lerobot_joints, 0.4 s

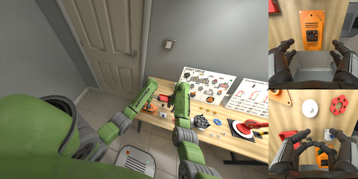R joints -6 15 33 56 133 131 -41, 576 -140 81, 0 1 -100, -100 0 0, 51, tips 19 -14 147, 18 52 147, -18 5 139, -18 -6 140. L joints -18 -3 56 52 49 -133 66, 514 60 97, 0 1 -100, -100 1 0, 105, tips 18 60 147, 18 -61 146, -18 -61 146, -18 61 146. Torso joints 737. Base. Camera 105 26 798, 58 22 -79, 35 -94 0
{"right_j1.pos": -6.5, "right_j2.pos": 14.8, "right_j3.pos": 32.9, "right_j4.pos": 56.4, "right_j5.pos": 132.9, "right_j6.pos": 130.6, "right_j7.pos": -41.0, "right_grip.pos": 40, "right_thumb_x.pos": 18.6, "right_thumb_y.pos": -14.2, "right_thumb_z.pos": 146.8, "right_index_x.pos": 18.4, "right_index_y.pos": 52.4, "right_index_z.pos": 146.8, "right_middle_x.pos": -18.4, "right_middle_y.pos": 4.9, "right_middle_z.pos": 139.3, "right_ring_x.pos": -18.4, "right_ring_y.pos": -5.6, "right_ring_z.pos": 140.0, "left_j1.pos": -17.8, "left_j2.pos": -2.8, "left_j3.pos": 56.4, "left_j4.pos": 51.6, "left_j5.pos": 48.5, "left_j6.pos": -132.9, "left_j7.pos": 66.1, "left_grip.pos": 83, "left_thumb_x.pos": 18.4, "left_thumb_y.pos": 60.4, "left_thumb_z.pos": 146.7, "left_index_x.pos": 18.4, "left_index_y.pos": -60.6, "left_index_z.pos": 146.4, "left_middle_x.pos": -18.4, "left_middle_y.pos": -60.6, "left_middle_z.pos": 146.4, "left_ring_x.pos": -18.4, "left_ring_y.pos": 60.5, "left_ring_z.pos": 146.4, "t1.pos": 737.4, "forward.pos": 0.0, "left.pos": 0.0, "turn_left.pos": 0.0}

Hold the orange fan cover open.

{"right_j1.pos": -5.9, "right_j2.pos": 13.9, "right_j3.pos": 34.6, "right_j4.pos": 56.6, "right_j5.pos": 131.5, "right_j6.pos": 132.7, "right_j7.pos": -43.0, "right_grip.pos": 40, "right_thumb_x.pos": 18.5, "right_thumb_y.pos": -14.2, "right_thumb_z.pos": 146.9, "right_index_x.pos": 18.4, "right_index_y.pos": 52.4, "right_index_z.pos": 146.7, "right_middle_x.pos": -18.4, "right_middle_y.pos": -9.8, "right_middle_z.pos": 130.7, "right_ring_x.pos": -18.4, "right_ring_y.pos": 9.2, "right_ring_z.pos": 131.3, "left_j1.pos": -18.7, "left_j2.pos": -1.6, "left_j3.pos": 55.2, "left_j4.pos": 51.4, "left_j5.pos": 48.1, "left_j6.pos": -132.1, "left_j7.pos": 66.4, "left_grip.pos": 84, "left_thumb_x.pos": 18.4, "left_thumb_y.pos": 60.6, "left_thumb_z.pos": 146.6, "left_index_x.pos": 18.4, "left_index_y.pos": -61.1, "left_index_z.pos": 146.5, "left_middle_x.pos": -18.4, "left_middle_y.pos": -61.1, "left_middle_z.pos": 146.5, "left_ring_x.pos": -18.4, "left_ring_y.pos": 61.1, "left_ring_z.pos": 146.5, "t1.pos": 735.9, "forward.pos": 0.2, "left.pos": -0.1, "turn_left.pos": 0.0}
